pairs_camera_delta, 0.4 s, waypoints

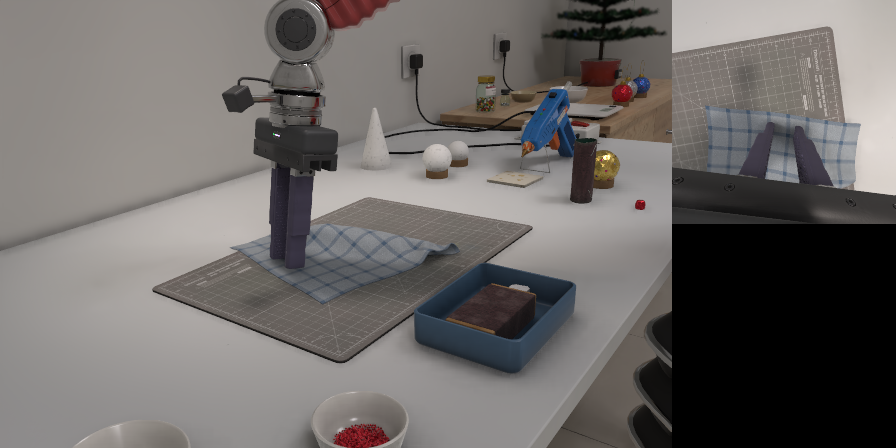R -62 38 806, -8 97 25, -54 -25 80, 30. Camera 314, -5 -95 -32

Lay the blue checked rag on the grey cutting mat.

position x=+0 y=+10 z=+3 rotation rx=+0.0 ry=+0.5 rz=+0.2 grip=-30
